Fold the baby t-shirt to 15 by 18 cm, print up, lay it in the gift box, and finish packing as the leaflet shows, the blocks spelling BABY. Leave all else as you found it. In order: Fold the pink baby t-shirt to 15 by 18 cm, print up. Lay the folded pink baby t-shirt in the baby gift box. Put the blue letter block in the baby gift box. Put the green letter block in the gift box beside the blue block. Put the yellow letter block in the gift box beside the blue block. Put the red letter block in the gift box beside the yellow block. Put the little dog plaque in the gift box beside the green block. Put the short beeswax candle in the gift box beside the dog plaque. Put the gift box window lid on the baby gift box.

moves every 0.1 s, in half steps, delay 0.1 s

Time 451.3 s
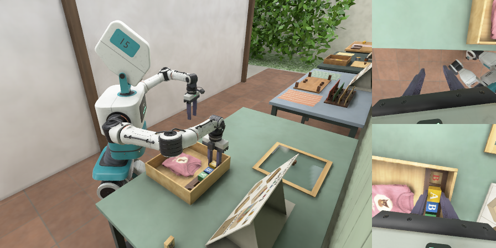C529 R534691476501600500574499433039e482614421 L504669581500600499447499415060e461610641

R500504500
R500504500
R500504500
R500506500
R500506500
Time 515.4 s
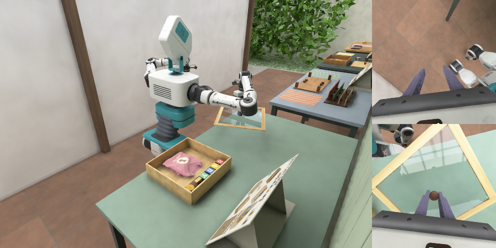C529 R591668584501600501589499546027e579618511 L497669711500600499524499403060e424610721

hold
B499500500
B494500496
B485500489
B475500482
B465501475
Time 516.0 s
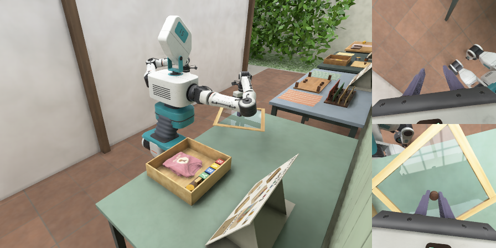C529 R588668579500600500590499544027e573618504 L497669707500600499522499402060e423610718

R499496498 B456502468
R497496497 L501498498 B448502463
B443502459
B439502456
B436503454
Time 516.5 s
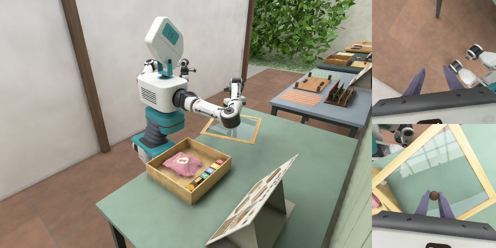C529 R561668539501600501596499529027e536618469 L491669680500600499506499400060e421610703

B435503453
B436503453
R500498500 B438502455
B442502458
B448502462
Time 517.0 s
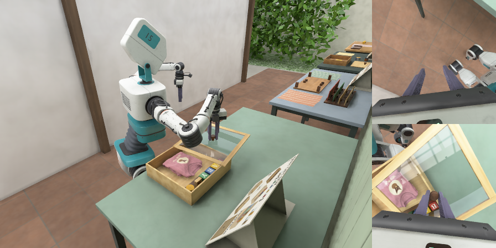C529 R527668502501600501599499513027e487618435 L481669653500600499490499400060e415610686

L499502502 B456502467
B464501473
B473501480
B483500488
R503498503 B493500495
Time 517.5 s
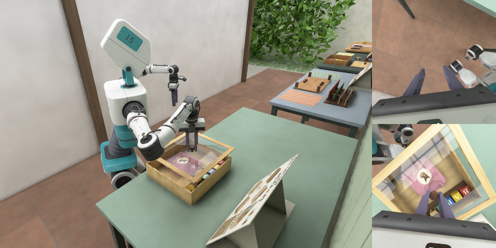C529 R502668482501600501600499503027e458618421 L472669637500600499480499402060e411610678

R503498503 L501502502
hold
hold
hold
hold
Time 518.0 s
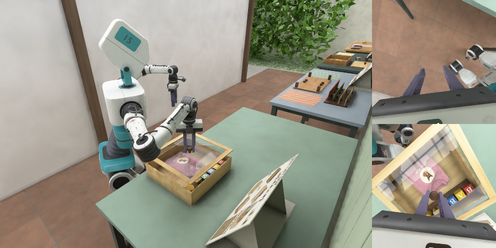C529 R502668481501600500600499502027e459618421 L472669637500600499479499402060e411610678

hold
hold
R498500499
R497502497
R497504497500498500500
R497506497
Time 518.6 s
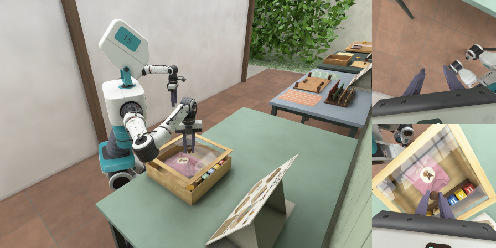C529 R501669481501600500600499503027e458618421 L472669637500600499479499402060e410610678

R499508498
R499506498
R499506498500498500500
R497506497
R497506497
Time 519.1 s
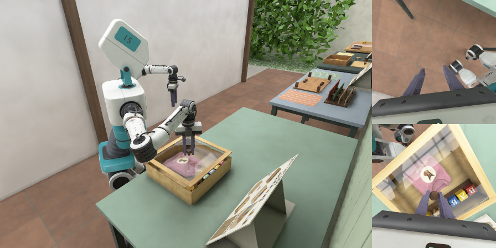C529 R500672480501600500600499504027e456618420 L472669637500600499479499402060e410610678

R499506498
R498506499
R498506499
R498506499
R500506500
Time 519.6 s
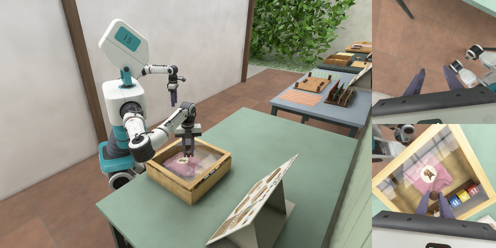C529 R500674480501600500600499504027e454617419 L472669637500600499479499402060e410610678

R500504500
hold
hold
R500498500
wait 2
R502498501
hold
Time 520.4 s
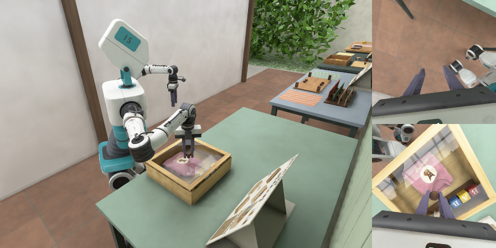C529 R500675480501600500600499504027e454617419 L472669637500600499479499402060e410610678

hold
hold
R500498500500498500500
R500500500
R498502499
R498502499
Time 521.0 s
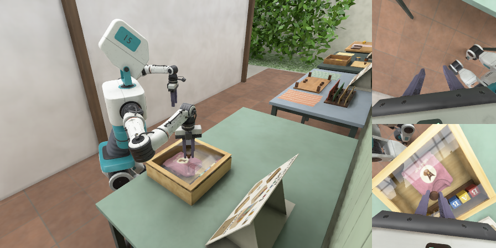C529 R500676480501600500600499505027e454617419 L472669637500600499479499402060e410610678

R500502500
R502502501
R502502501
R500502500
R500502500
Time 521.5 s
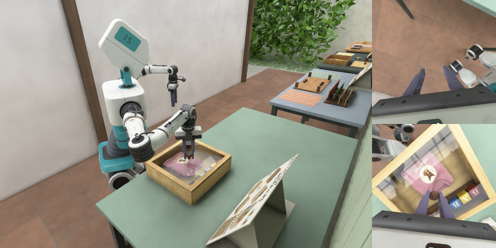C529 R500677480500600501600500505027e454617419 L472669637500600499479499402060e410610678

R500502500
R500502500
R500504500
R500506500
R500498500
hold
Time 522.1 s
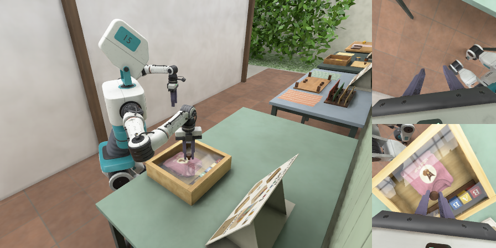C529 R500678480501600500600499505027e454617419 L472669637500600499479499402060e410610678

hold
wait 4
R499498502
R499500502
R499502502
R498504499
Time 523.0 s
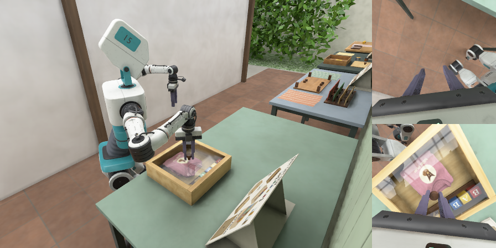C529 R501678480501600500600499505027e454617419 L472669637500600499479499402060e410610678

hold
hold
R498502499
hold
hold
hold
hold
R500498500500500500500
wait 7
R500500500500500500523
hold
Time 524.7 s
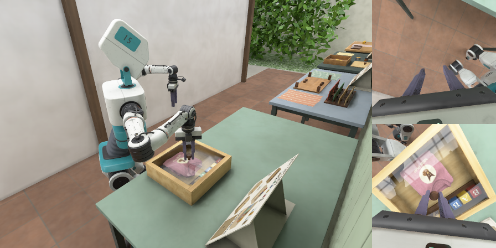C529 R501678480501600500600499505027e454617419 L472669637500600499479499402060e410610678

hold
hold
R500498500500500500510
R500488500
R500474500
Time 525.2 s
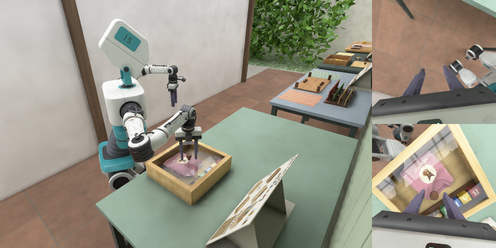C529 R501677480501600500600499505060e454617419 L472669637500600499479499402060e410610678

R499456498
R494442492499500502510
R485448477499504502500
R476462458499510502500
R466474443501516502500
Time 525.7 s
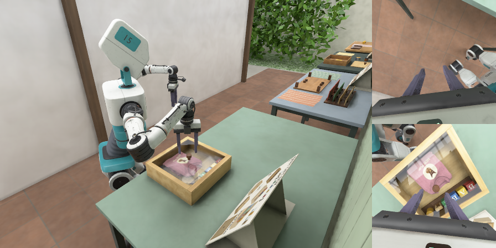C529 R498664474501600500600499501070e450616418 L472669637500600499479499402060e410610678

R461482438502516501500
R459486437500516500500e403476491
R457488435499516502500e401464500
R457492437499518502500e396456509
R455496436499520502500e400462517
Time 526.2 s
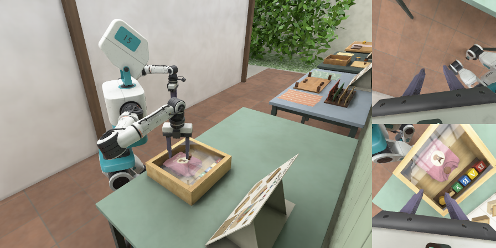C529 R486660456500600501599500485070e422608417 L472669637500600499479499402060e410610678

R453498438500518500500e407482521
R452500439498518499500
R450498439498520501500
R450496439499520502500
R450498439500520500500
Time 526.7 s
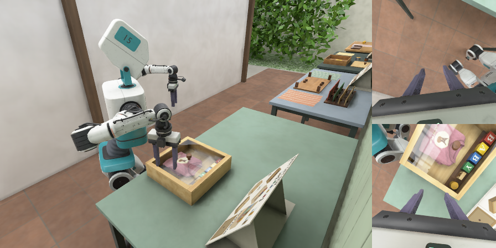C529 R472660439500600501594500466070e399607424 L472669637500600499479499402060e410610678

R452500439498520499500
R461502452498516501500e465530513
R472502466499512502500e487546501
R485502479e497536497
hold
